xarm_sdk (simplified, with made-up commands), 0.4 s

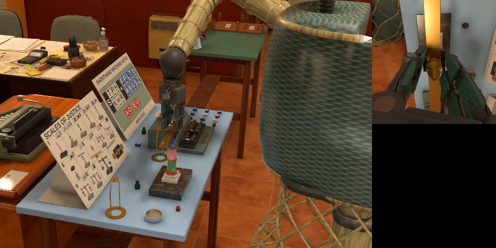R 520 -33 256, 0 -1 -100, 99 -15 0, 34. Base. Camera -141 1404 997, 35 -83 -42, -92 -40 3
arm.set_servo_cartesian([520.2, -32.6, 256.1, -179.8, 0.4, 81.6])
arm.set_gripper_position(256)
base.move(0.0, 0.0, 0.0)

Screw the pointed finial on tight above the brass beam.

arm.set_servo_cartesian([519.3, -33.0, 255.5, -179.8, 0.4, 129.8])
